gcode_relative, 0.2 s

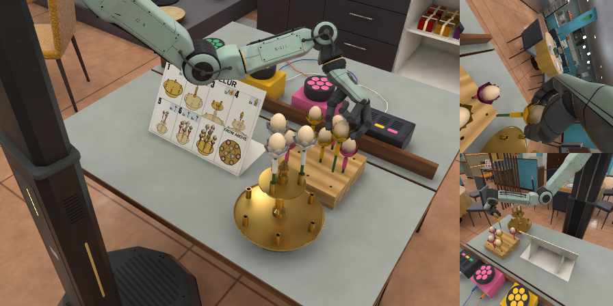R 541 -484 286, -44 -12 -89, 27 -96 0, 51, tips 19 19 148, 31 87 150, 8 91 149, -13 51 68. Base. Camera -371 -978 1060, 52 54 -66, 72 -69 0

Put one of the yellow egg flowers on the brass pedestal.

G91 G1 X0.0 Y0.0 Z0.0 A0.0 B0.0 C0.0 S36.9
